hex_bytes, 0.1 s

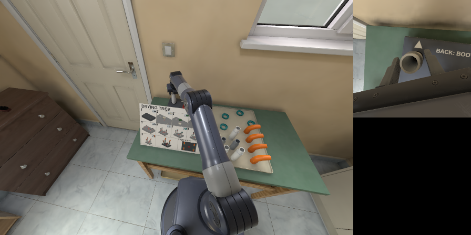R -22 607 752, -9 90 43, 98 0 19, 50. Base. Head 10 51. Camera 769, 0 77 63, 100 0 0

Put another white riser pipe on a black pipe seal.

8608177028008008008BE800800800800800
